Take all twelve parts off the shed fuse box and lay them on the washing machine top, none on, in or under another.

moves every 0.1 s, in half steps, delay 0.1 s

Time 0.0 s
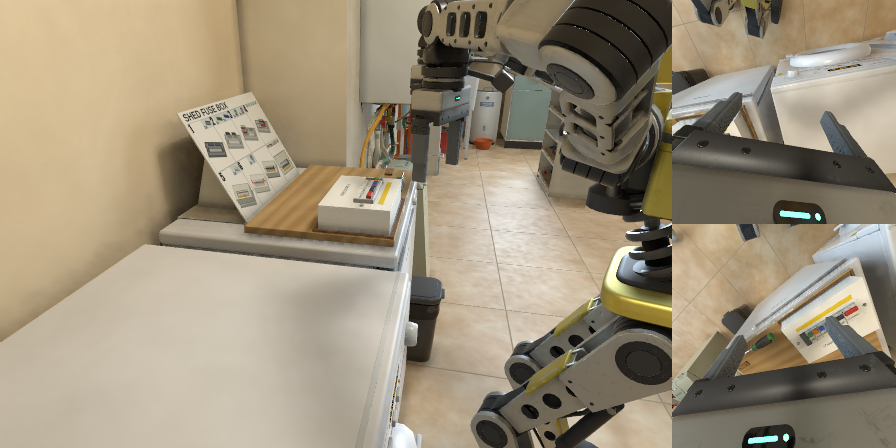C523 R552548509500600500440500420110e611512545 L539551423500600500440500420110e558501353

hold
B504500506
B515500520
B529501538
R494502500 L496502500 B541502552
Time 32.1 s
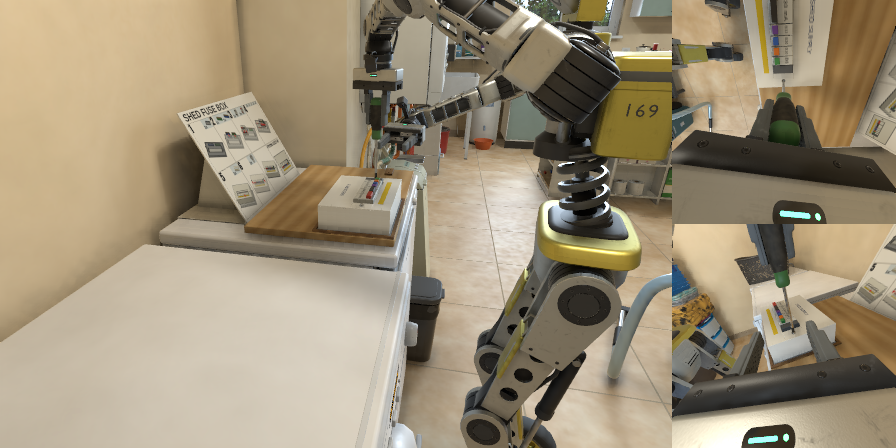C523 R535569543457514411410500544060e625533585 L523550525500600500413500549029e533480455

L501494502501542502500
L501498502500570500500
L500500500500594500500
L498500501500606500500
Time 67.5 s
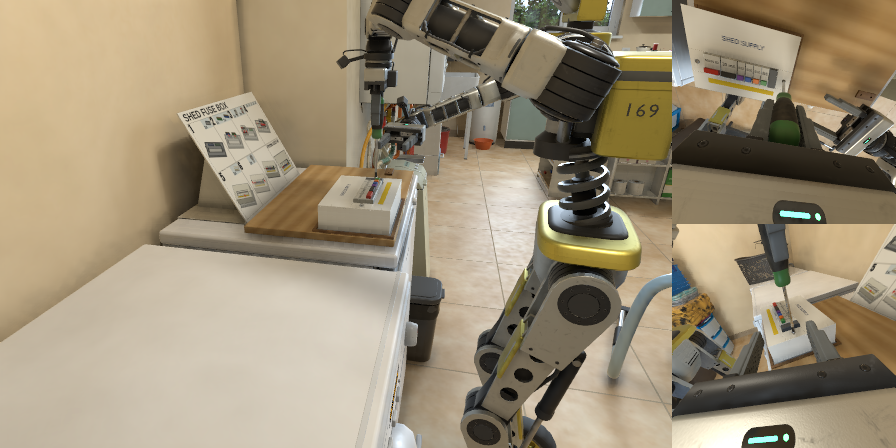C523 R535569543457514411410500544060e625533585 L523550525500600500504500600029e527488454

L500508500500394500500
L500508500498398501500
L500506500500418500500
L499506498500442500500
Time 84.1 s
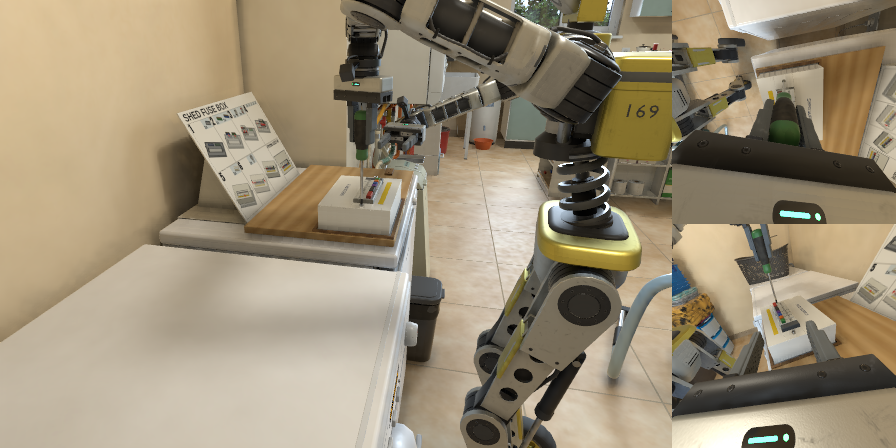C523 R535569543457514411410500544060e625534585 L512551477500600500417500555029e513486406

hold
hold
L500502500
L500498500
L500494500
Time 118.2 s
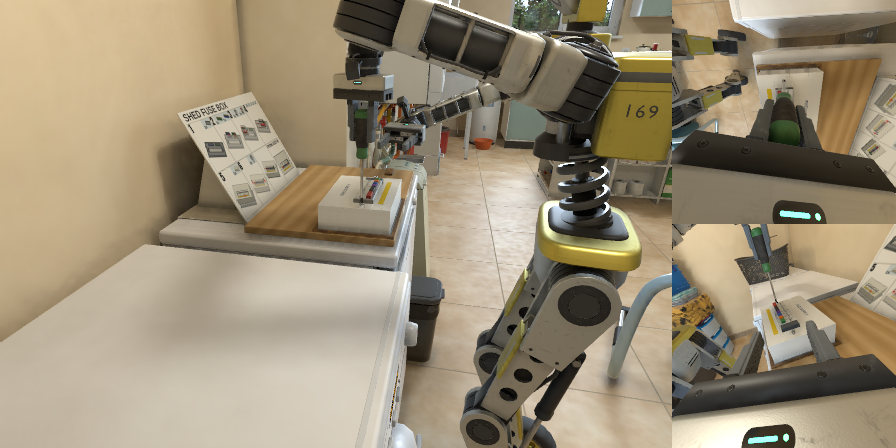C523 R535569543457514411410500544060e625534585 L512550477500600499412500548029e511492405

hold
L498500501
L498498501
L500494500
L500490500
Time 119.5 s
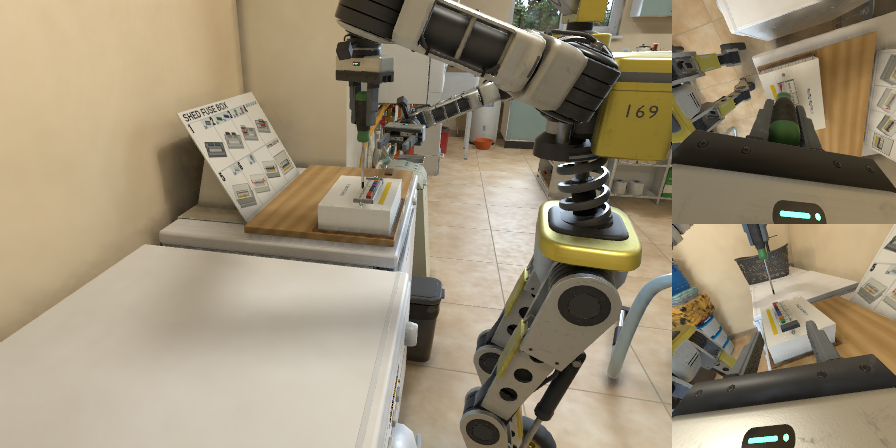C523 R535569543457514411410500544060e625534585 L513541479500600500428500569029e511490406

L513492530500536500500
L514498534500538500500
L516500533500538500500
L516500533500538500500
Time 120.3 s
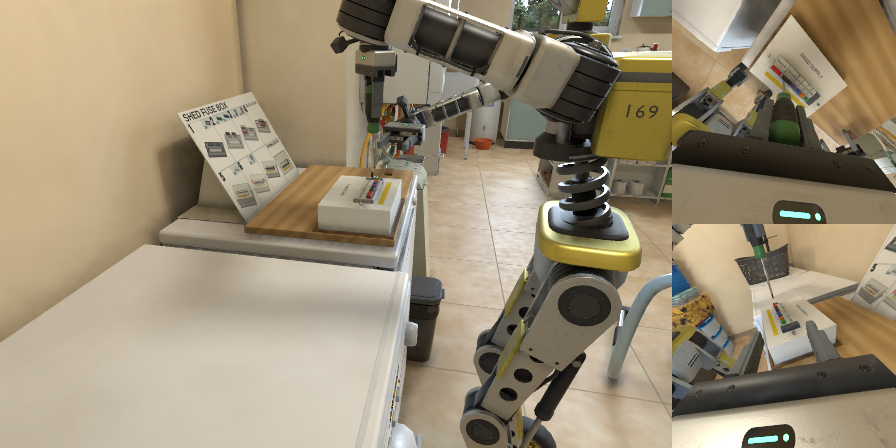C523 R535568542457514411410500544060e625533585 L519540493500600499478501598029e512491422

R499478484498502501500 L516500533502538499500
R500474479 L514500534500536500500
R500470477497502503500 L514500534500536500500
R499466475497502503500 L516500533500538500500
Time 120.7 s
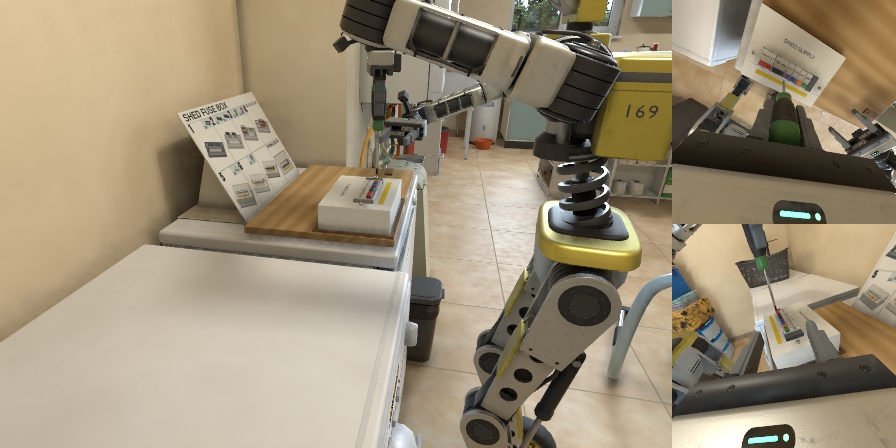C523 R534563538455512411411500545060e627532586 L522540501500600499506501600029e513492430

R498464471 L516500533502538499500
R498462471498502501500 L516500533502536501500
R499462473496502501500 L513500532501534502500
R499464473496502501500 L512498528500532500500
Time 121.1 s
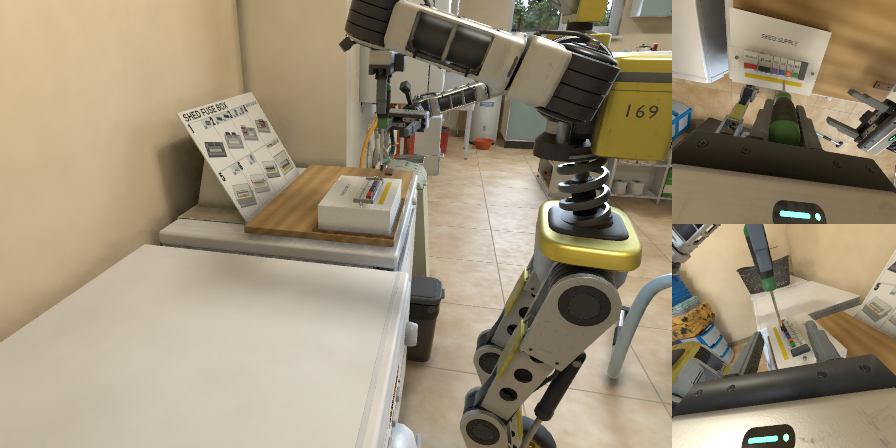C523 R534555532454510412411500546060e629530586 L525540508500600500533500595029e515493437

R498464471497502503500 L510498522500526500500
R498464470497502503496 L509500518500520500500
R496468470 L506500513500514500500
R494474471498502501496 L504500507500508500500
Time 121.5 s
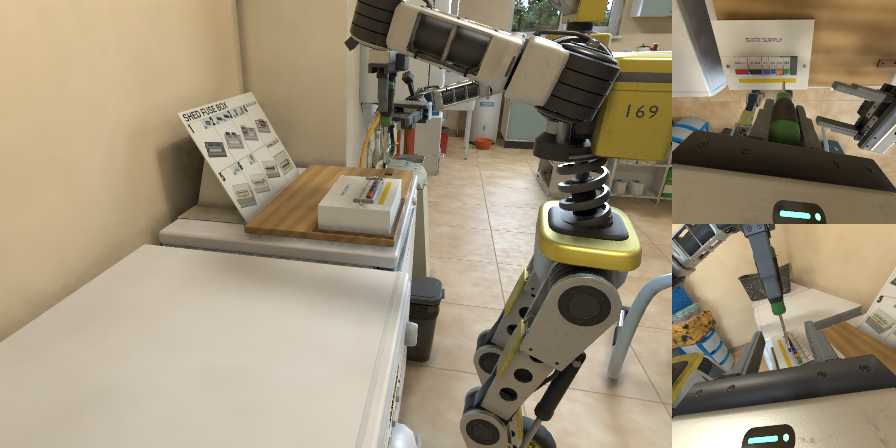C523 R533547526453507412412500547056e629529586 L527540512500600500547500588029e517494441

R491482467498502501500 L501500502
R488486464
R483492461
R481498462
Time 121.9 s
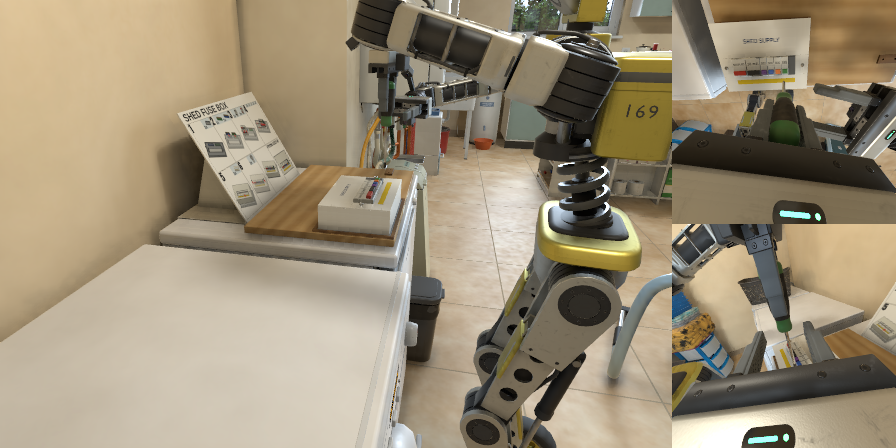C523 R531544518452507412412500548052e626530586 L527540512500600500548500587029e517494441

R481502464e470506498
R482502468500500500497e470504498
R484500473e477506498
R490502480e483504499
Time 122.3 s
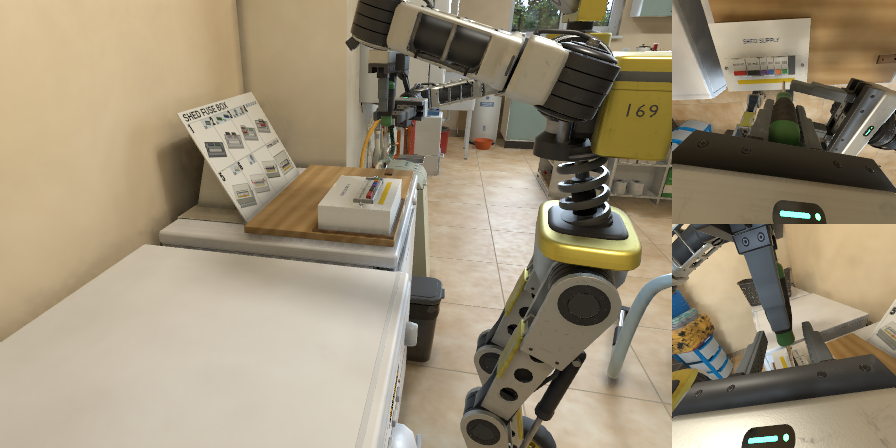C523 R527545511452507412412500548049e620531586 L527540512500600500548500588029e517494441

R494500487
R495500491
hold
hold
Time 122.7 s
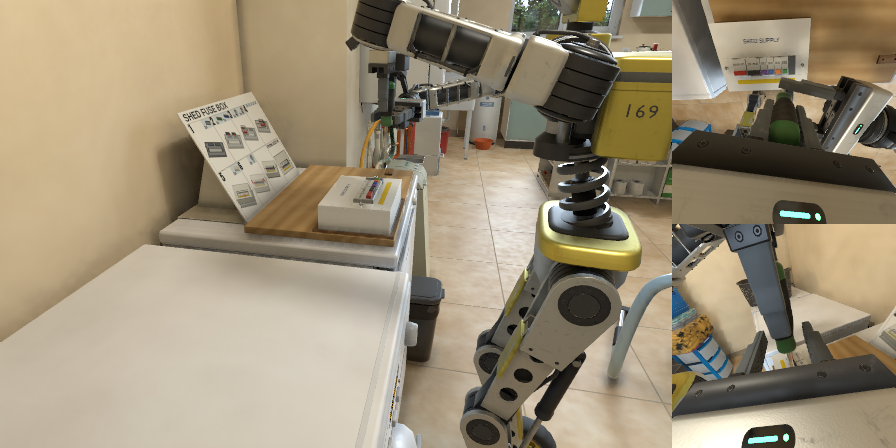C523 R526545509452506412412500548049e618532586 L527540512500600500548500588029e517494441

hold
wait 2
R500500500500500500460
R500500500500500500460
R500500500500500500460
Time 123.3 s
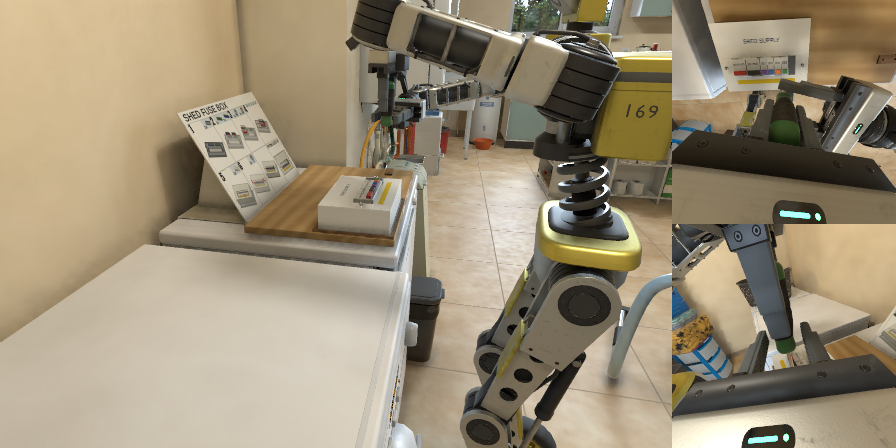C523 R526545509452506412412500548030e618532586 L527540512500600500548500588029e517494441

R500500500498500501490
R500500500498500501490
R500500500500500500490
L501498502502502499500
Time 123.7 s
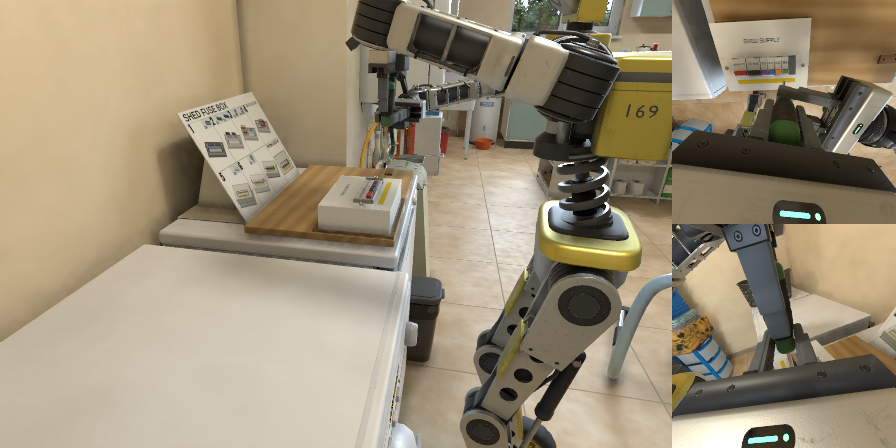C523 R526545509452506412412500548027e618532586 L527540512500600499548501588029e517494441

hold
hold
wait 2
L500500500500500500526
hold
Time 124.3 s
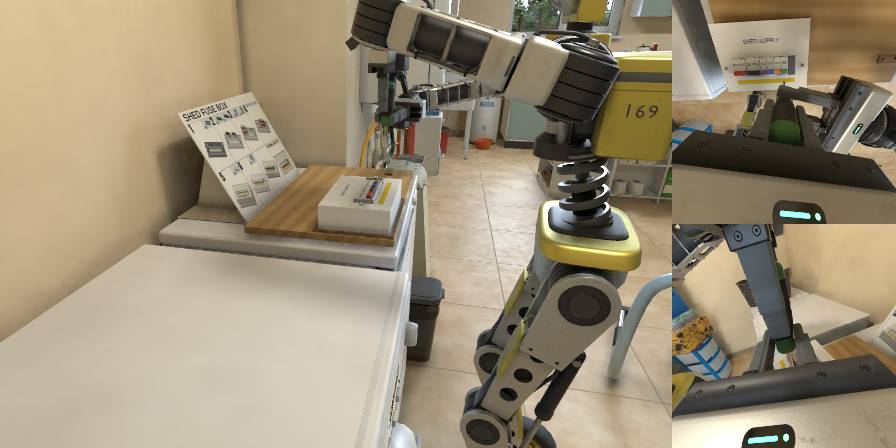C523 R526545509452506413412500548027e618532586 L527540512500600500549500587029e517494441

hold
hold
L498500501
L495500504
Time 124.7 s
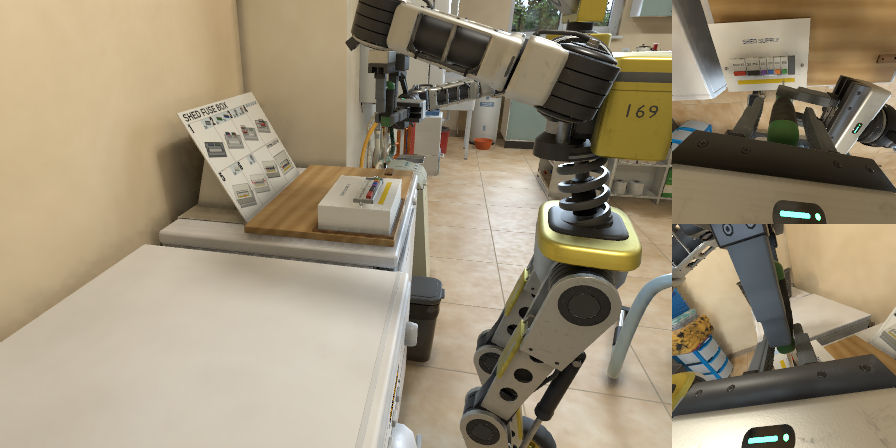C523 R526545509452506412412500548027e618532586 L527540512500600500549500587055e517494441

L489498505
L482498509
L475496513
L469496517
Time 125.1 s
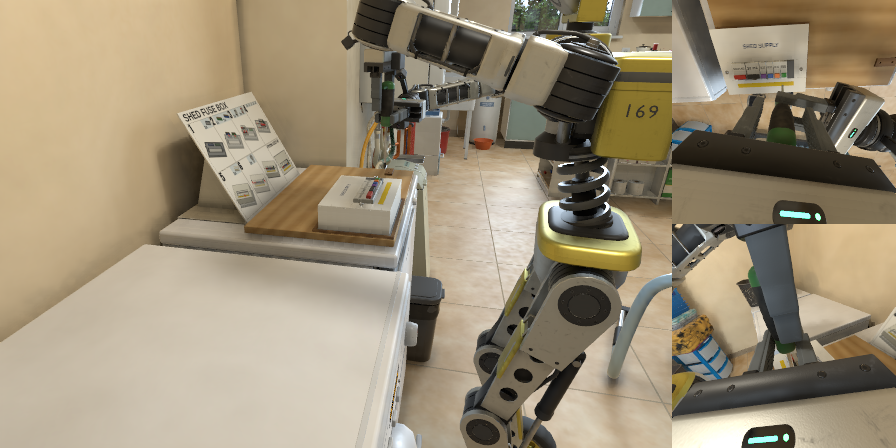C523 R526545509452506412412500548027e618532586 L524540514500600500549500587055e518494443

R501500502 L465496516500502500495
R504500505 L462496513500506500500
R508498514 L463498502500510500497
R515496525 L468502488500516500500
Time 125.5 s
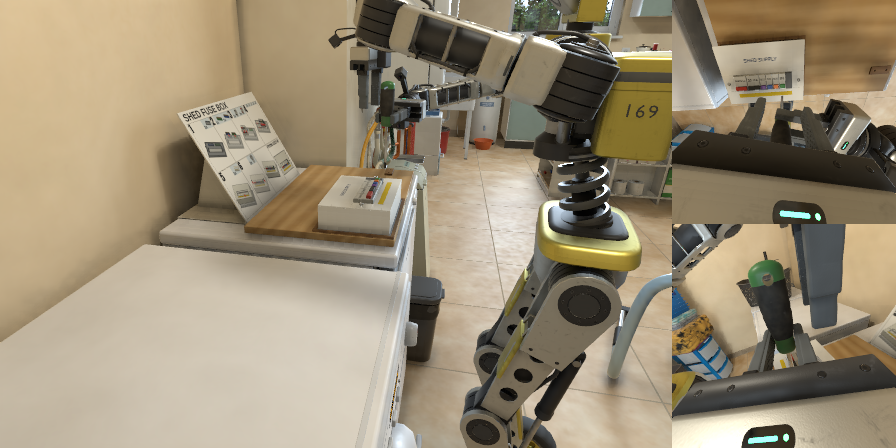C523 R527545510452506412412500548027e619531586 L516539516500600500552500585047e519495445

R518496534 L473504472500522500496
R522498541502500499500 L478506460501526502500
R524502549505498496500 L483508449502530501496
R526504553511498495500 L487512441500534500500
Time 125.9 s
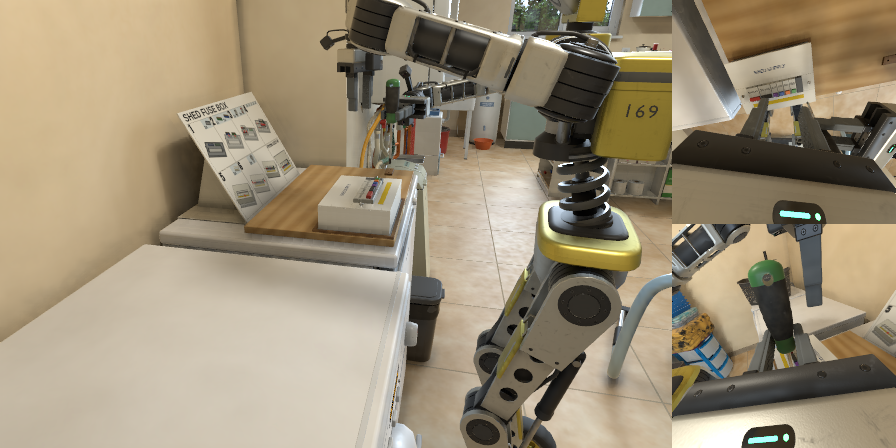C523 R531544519452508412412500548027e626528586 L511540509500600500567500574039e514496437

R523508552517496493500 L489514441499536498500
R518516547520494490500 L492518444499538498500
R515520544526494488500 L495522447500538500495
R512522540530492487500 L497526453500536500500
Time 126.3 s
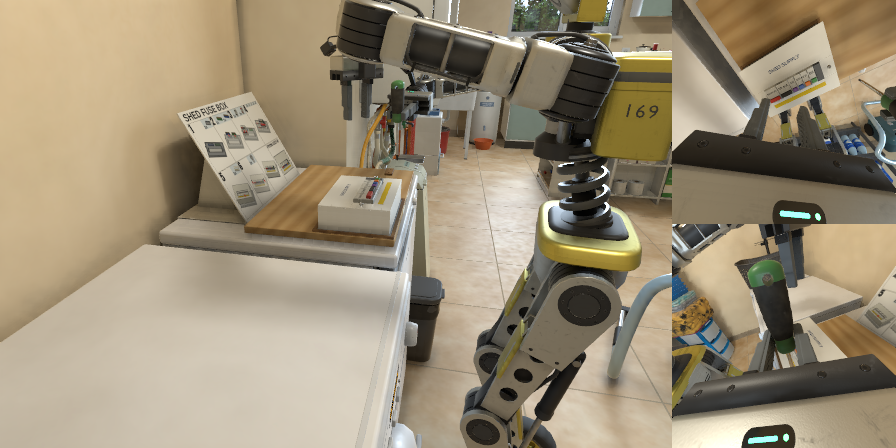C523 R535547530457524413410499544027e630524587 L509544496500600500585500553034e510499425

R509524539532492487500 L501532458500536500497
R508528537531492485500 L501538466500536500500
R509528539533492484500 L504542470498536501497
R509526539534492486500 L504544472498536501500
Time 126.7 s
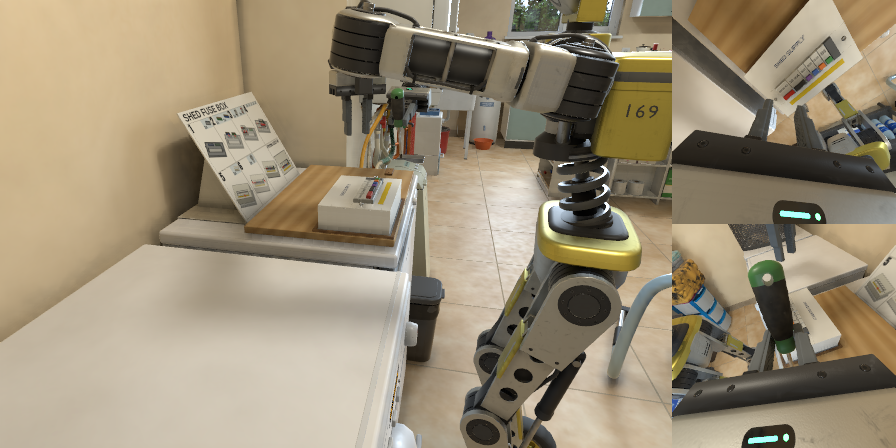C523 R537552537464545418408499539027e629522587 L509551489500600501595500531028e508502418

R509526539534492486500 L504544472500536500497
R508530535534492486500 L504546472499536498500
R509536531534494486500 L506544471499536498500e498518470
R510540528534494486500e482488501 L505544474500534500500
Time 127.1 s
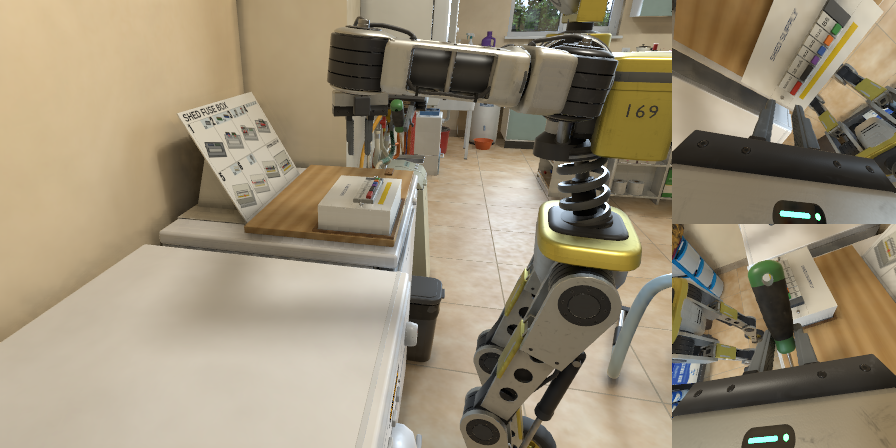C523 R539560546475570433406499533027e625520587 L511561483500600500600500501025e507508411

R509544524534496488500 L504544476500532500500
R506548521535496490500 L503546480500528500500
R507552517534496488500 L503546482500522500500
R507552517534496488500 L502544487500516500500
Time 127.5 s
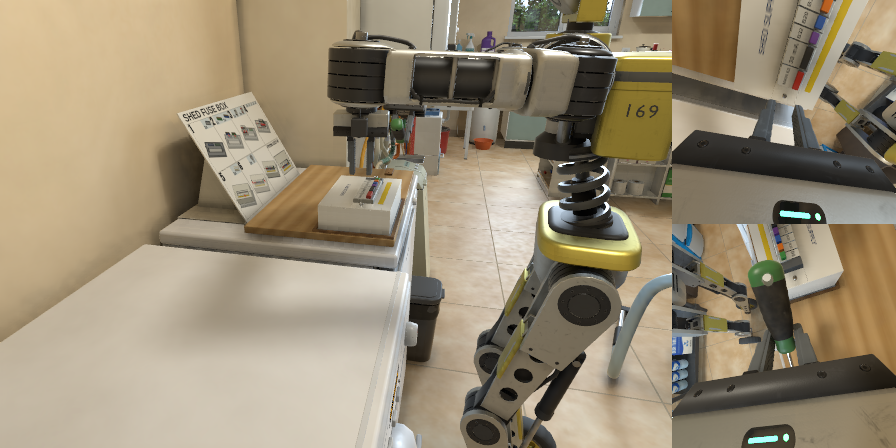C523 R541570550484586452405499530027e621519587 L511571478500600500598500481025e507513406

R505552517535496490500 L502540491500510500500
R507552517535496490500 L501538496500506500500
R507550517535496490500 L502534499
R506550515533496491500 L500528500
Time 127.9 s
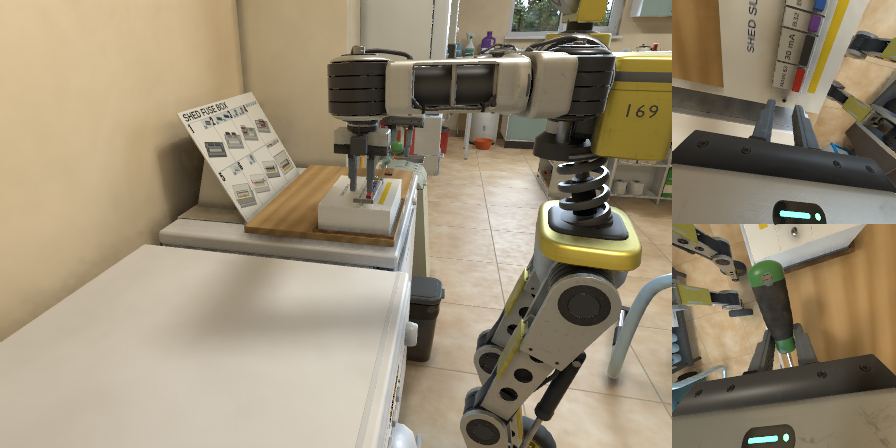C523 R542581554492596475404499527027e616520587 L512579477500600500597500475025e507517405

R506548513531496491500 L498520501
R506544513527498492500 L500512500
R503538512521498494500 L501506502
R503536510515498496500e476502494
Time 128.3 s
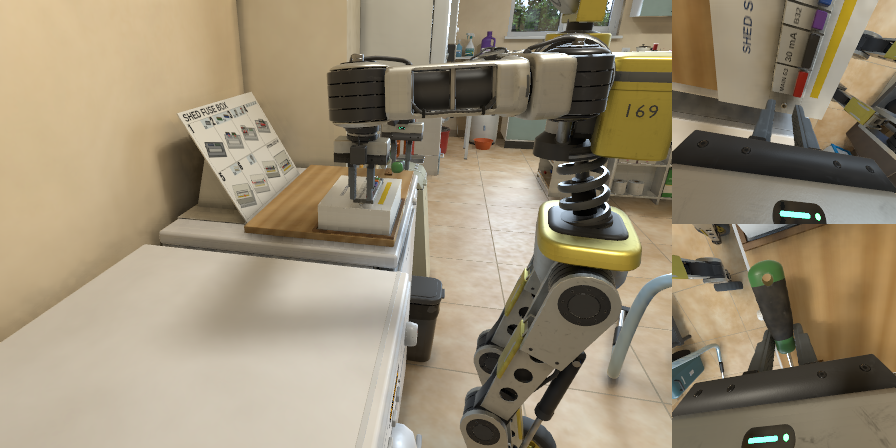C523 R543591557498600494403500525027e610522586 L512582477500600500597500475025e507519406

R502534506512500497500 L500500500
R501530502506500498500
R500526500
R500522500
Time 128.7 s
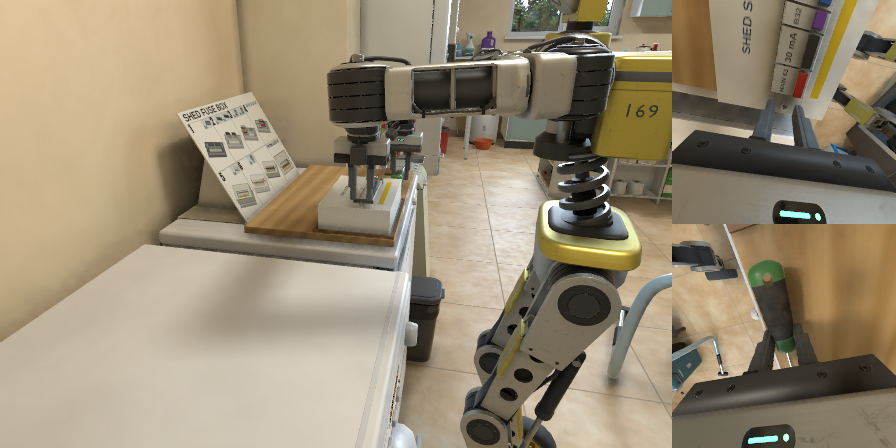C523 R543597558500600499403500525027e607523585 L512582477500600500597500475025e507519406

R502520499
R500516500
R500512500
R500508500
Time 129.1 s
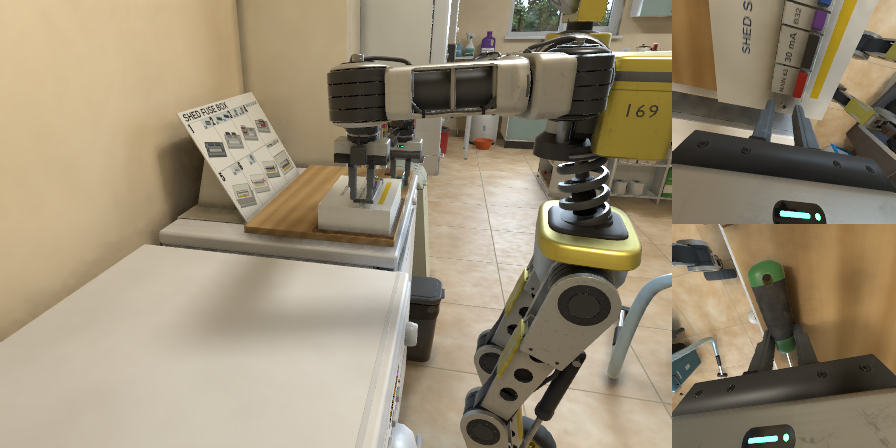C523 R544601558500600499403500524027e607525585 L512582477500600500597500476025e507519406

hold
hold
R500500500502500499528
hold
hold
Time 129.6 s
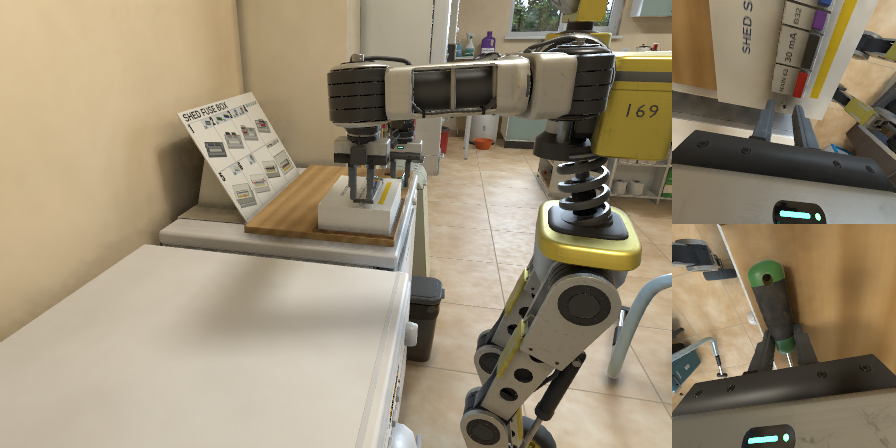C523 R543601558500600500403500525052e607525585 L512582477500600500597500476025e507519406

hold
L500500500500500500497
R500498500
R500492500 L500502500500500500496
R500484500 L500504500
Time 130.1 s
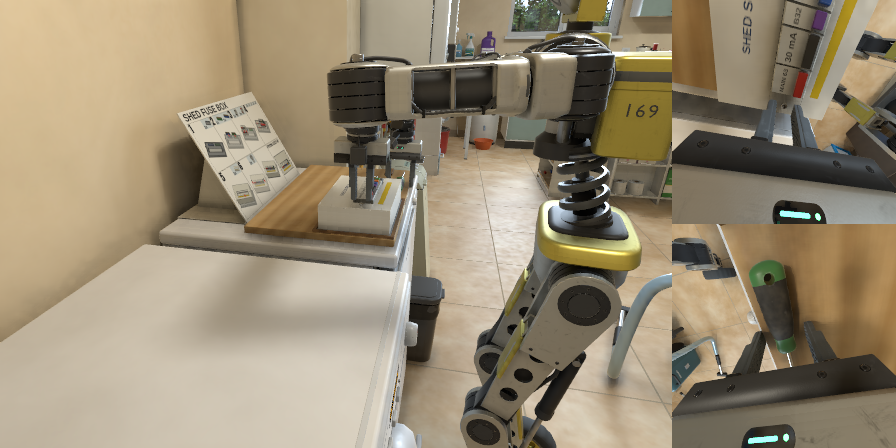C523 R544601557500600500403500524055e607524585 L512582477500600500597500476020e507519406

R500478500498500501508 L499506498
R500472500 L499506498
R498468499498500501510 L499508498
R494464500494500502500 L500508500
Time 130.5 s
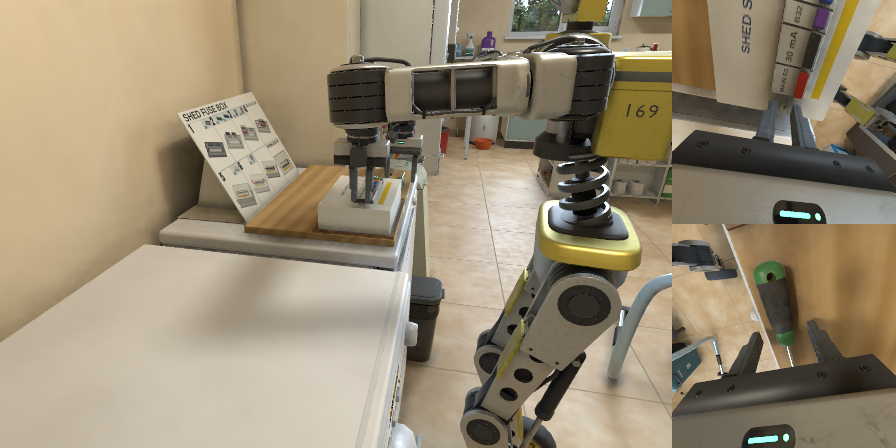C523 R544597558500600499403500524063e608523585 L512583477500600500597500476020e507519406

R492464500488500503510 L500508500
R488466501483500505500 L500508500
R484468501478500504510
R478474502474500505500 L499504498
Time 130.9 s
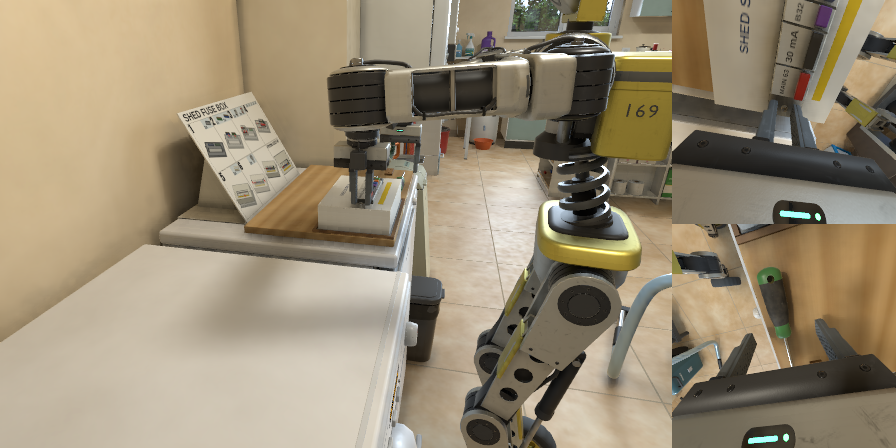C523 R542589557497600492403500524083e610521586 L512585477500600500597500476020e507520406

R473478501471500508510
R473480501467500509500
R473478501467500507507
R473478501467500509500
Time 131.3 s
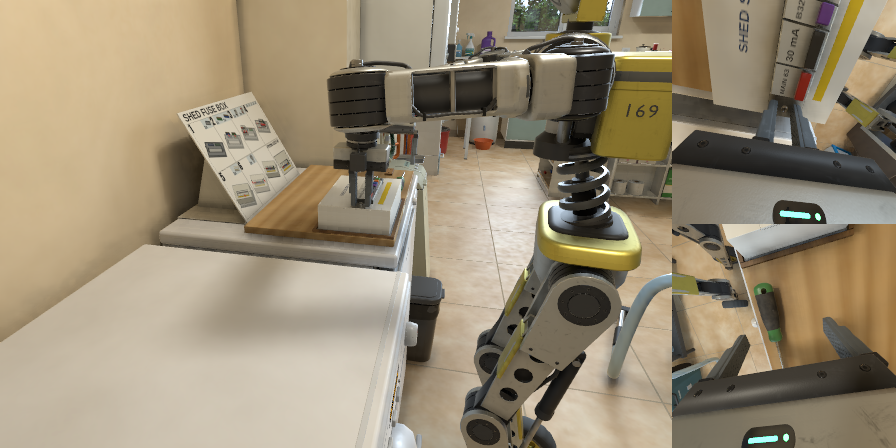C523 R536584558492594468403500524110e611522586 L512586477500600500597500476020e507520405

R473478499467500509500
R475480501469500509500
R478482502473500508500
R484484502479500506500
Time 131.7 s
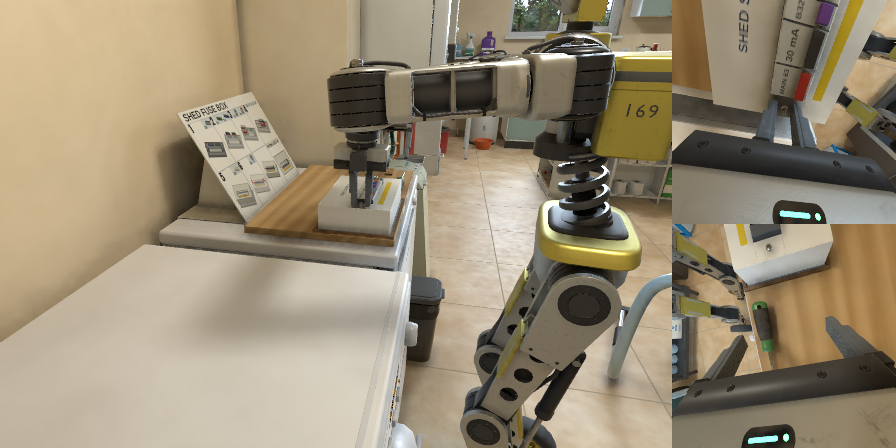C523 R531579558486584447403500524110e609524586 L512586477500600500597500476020e507520405

R488488501484500502500
R490492501490500503500
R494496500494500502500
R498498501496500501500
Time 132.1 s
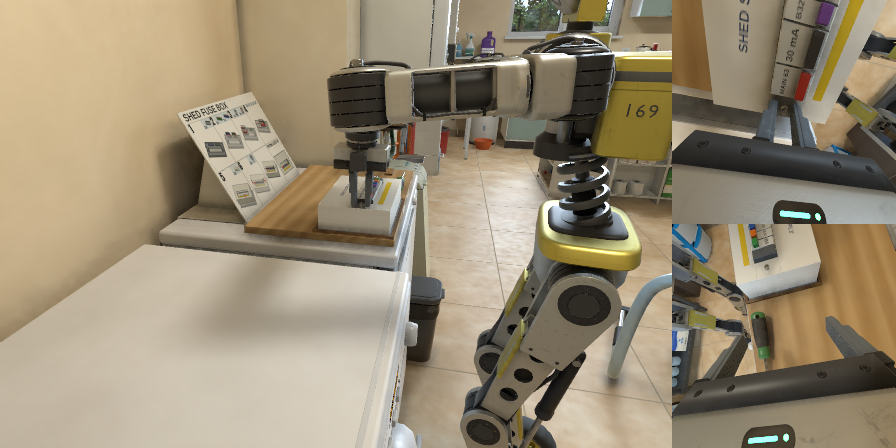C523 R528577558485578439403500524110e608525585 L511586477500600500597500476020e507520405

R500500500
hold
hold
L500500500500500500496
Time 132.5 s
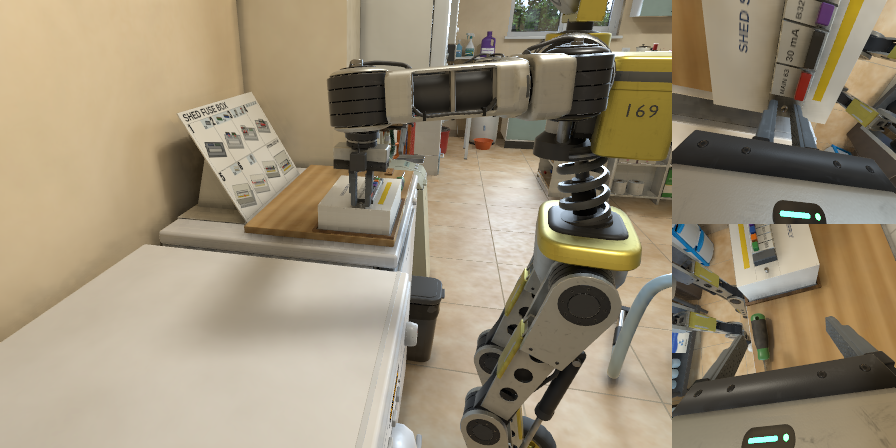C523 R528577558484577438403500524110e608526585 L511586477500600500597500476020e507520405

hold
L500500500500500500496
L500500500500500500496
L500500500500500500496
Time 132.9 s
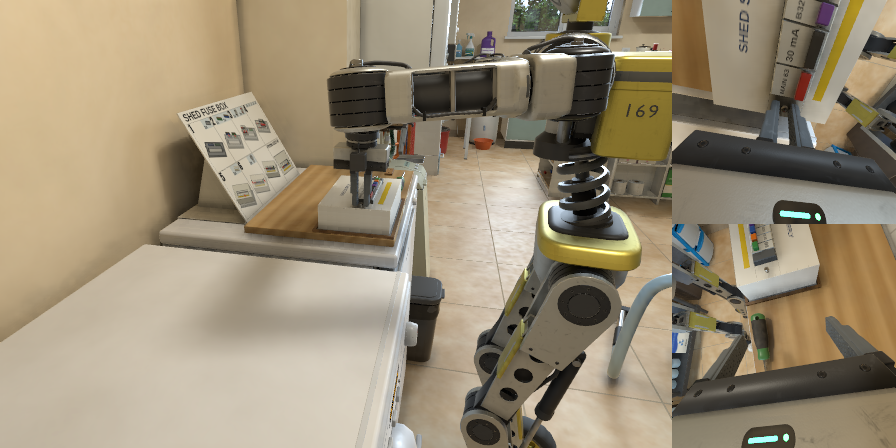C523 R528577558484577438403500524110e608526585 L511586477500600500597500476012e507520405

L500500500500500500497
L500500500500500500497
hold
hold
L500500500500500500497
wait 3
L500498500
L500496500
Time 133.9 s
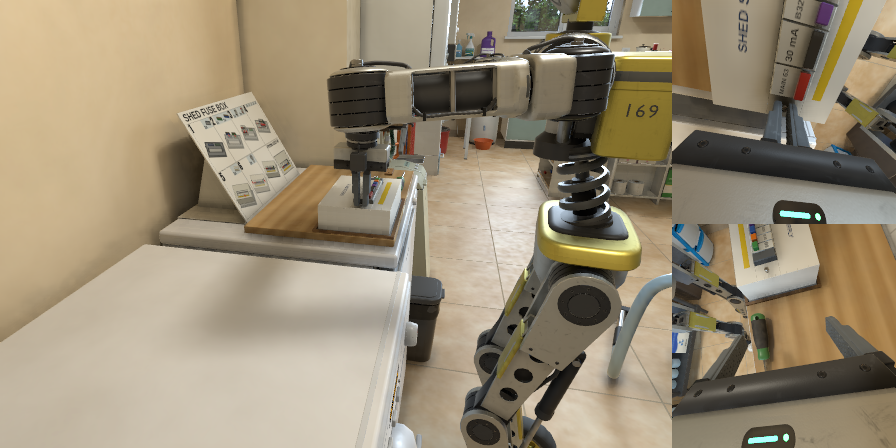C523 R528577558484577438403500524110e608526585 L512586477500600500597500476008e507520405

L500494500
L500492500
L500488500
L500486500
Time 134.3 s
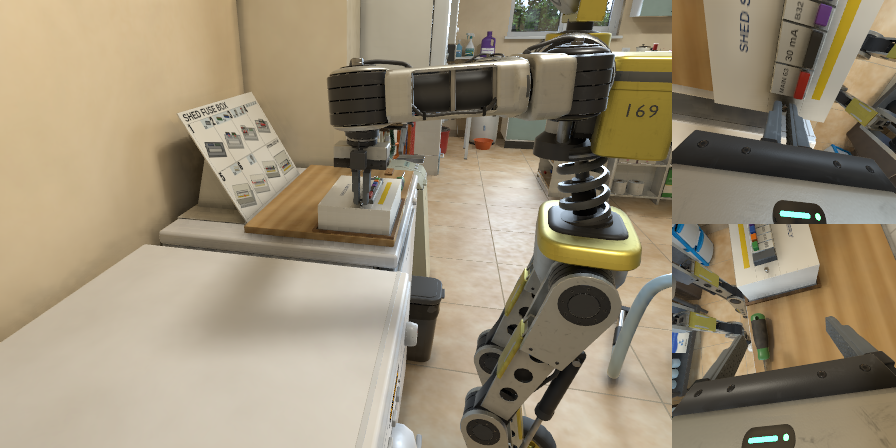C523 R528577558484577438403500524110e608526585 L512584477500600500597500476008e507519405

L500484500
L500484500
L500484500
L500490500
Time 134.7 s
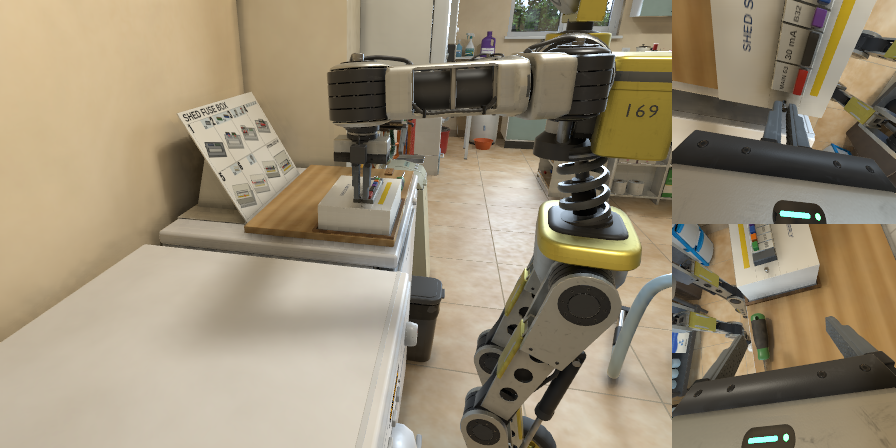C523 R528577558484577438403500524110e608526585 L512581477500600500597500475008e507518405

L500494500
hold
hold
hold
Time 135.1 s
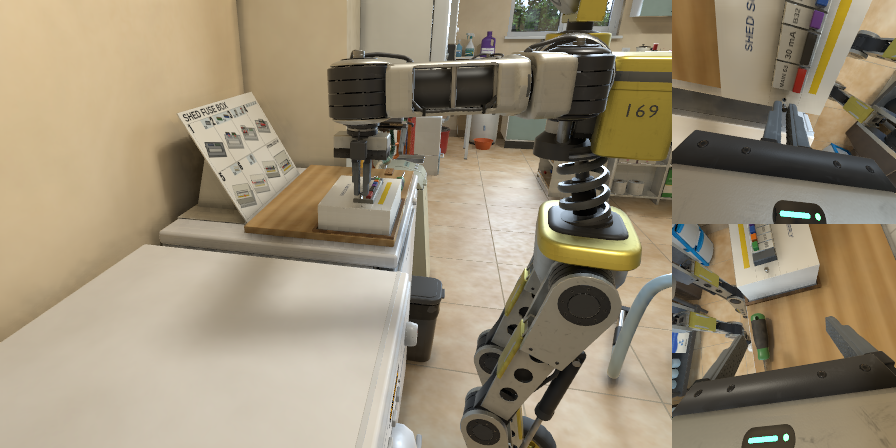C523 R528577558484577438403500524110e608526585 L512580477500600500597500476008e507517405

L498498494
L496498487
L492496471
L490494457
L488492443
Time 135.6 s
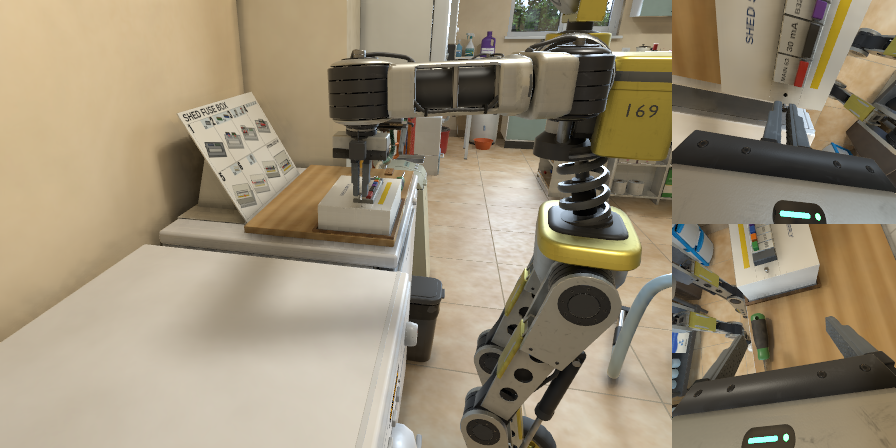C523 R528577558484577438403500524110e608526585 L511579472500600500597500475008e508517399

L485494432498500501500
L481496420494500502500
L479500412492500502500
L479504406490500503500
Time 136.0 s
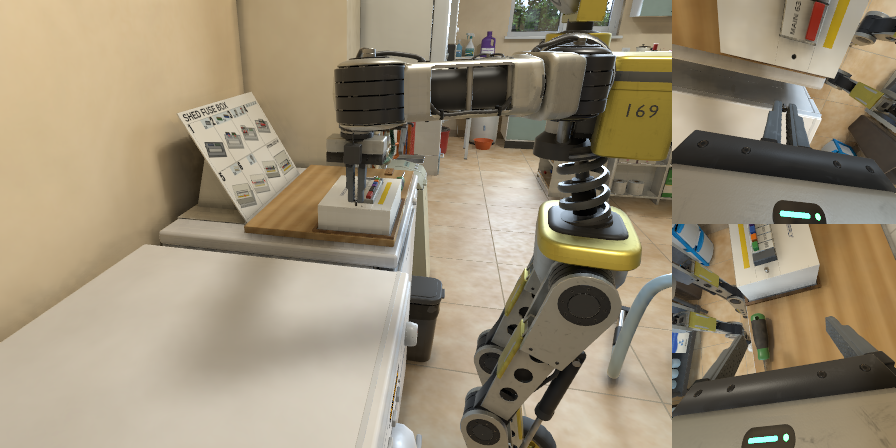C523 R528577558484577438403500524110e608526585 L507578457499600498597500475008e511516384

L481508404486500502500e527494434
L481512404484500502500e529494440
L481514404483500505500e530498446
L483516403483500505500e533500447
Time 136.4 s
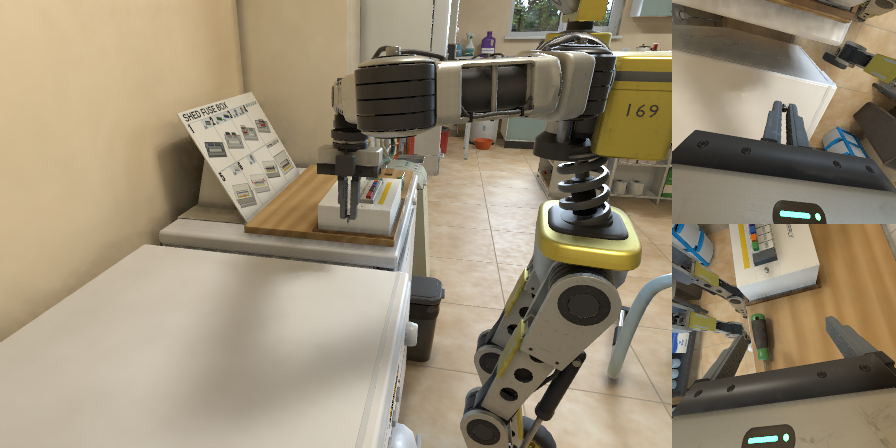C523 R528577558484577438403500524110e608526585 L503580436497599488597500475008e518515371

L481516404483500505500
L479514404483500505500
L479514406480500504500
L481516404480500504500
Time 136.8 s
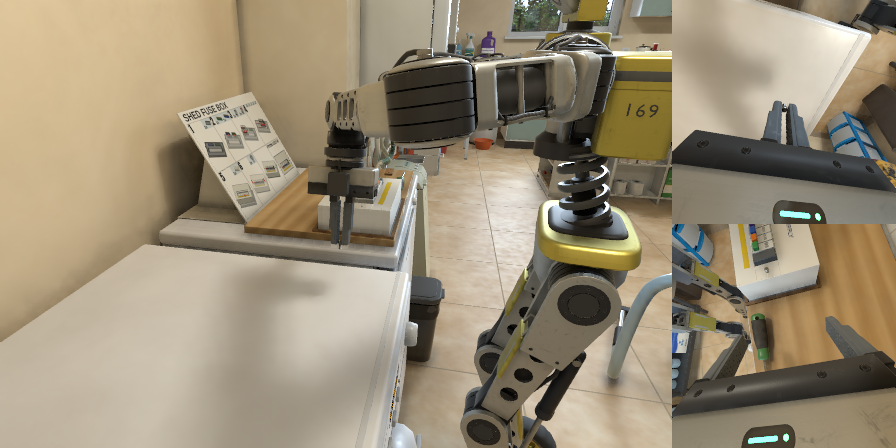C523 R528577558484577438403500524110e608526585 L499583416494597476597500475008e525516361

L481516404483498505500
L481516405483498505500
L481514405481500505500
L481514405481500505500
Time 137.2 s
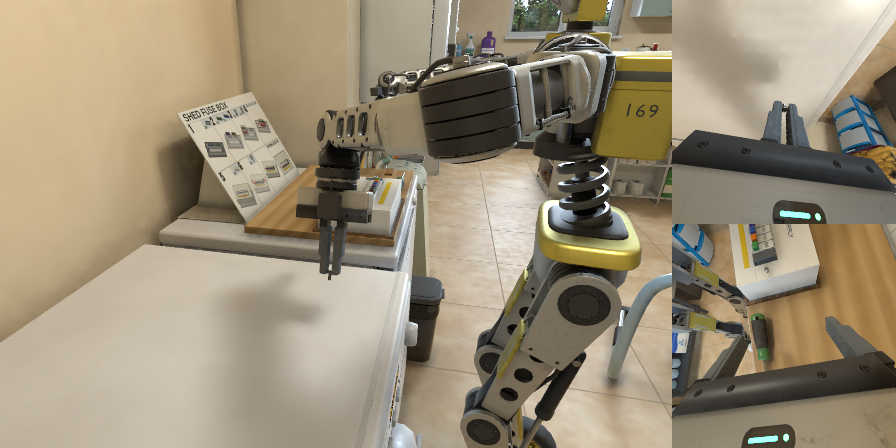C523 R528576558484577438403500524110e608526585 L495586395491593463597500476008e534517353

L481514405483500505500
L482516407483500505500
L484516413485500504500
L485518425487500504500
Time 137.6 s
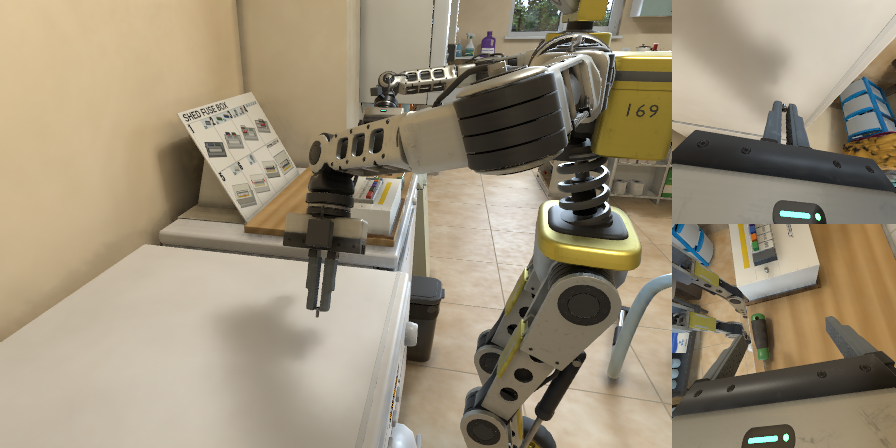C523 R528577558484577438403500524110e608526585 L491590375488587452597500476008e541518348

L488522437488500503500
L491528453490500503500
L493530467492500502500
L495530481
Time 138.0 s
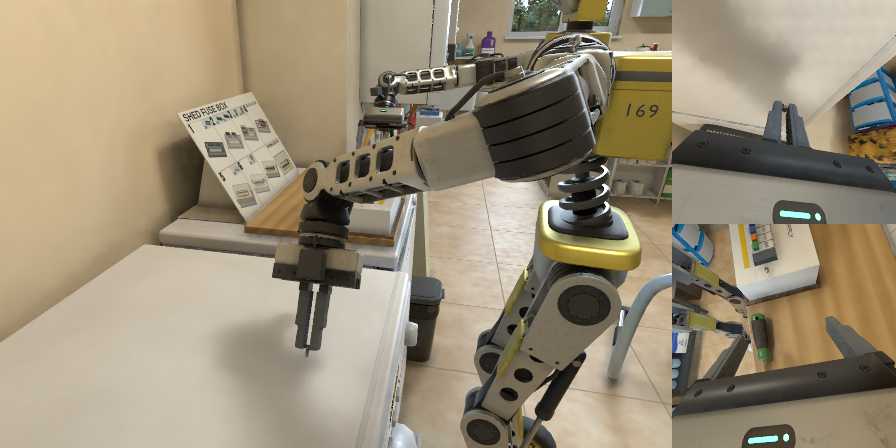C523 R528577558484577438403500524110e608526585 L489594364487583446597500476008e542518347

L498528492
L499524498
L500520500
L500514500
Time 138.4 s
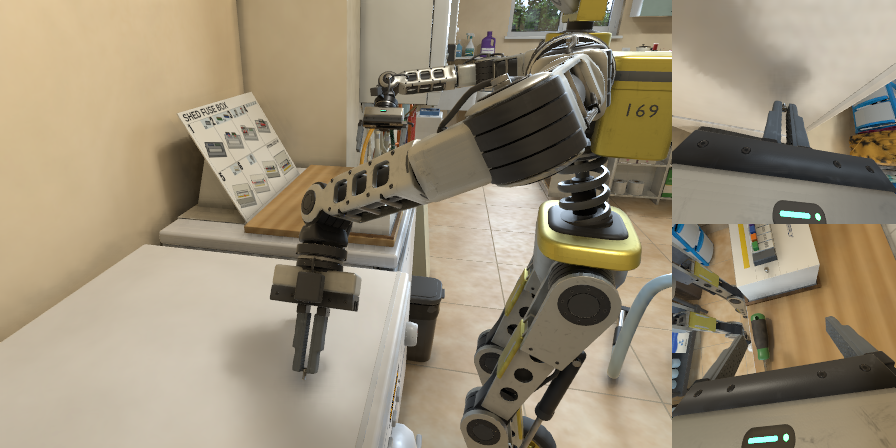C523 R528577558484577438403500524110e608526585 L488600361486582444597500476008e540520348

L500508500
L501504502
L501504502
hold
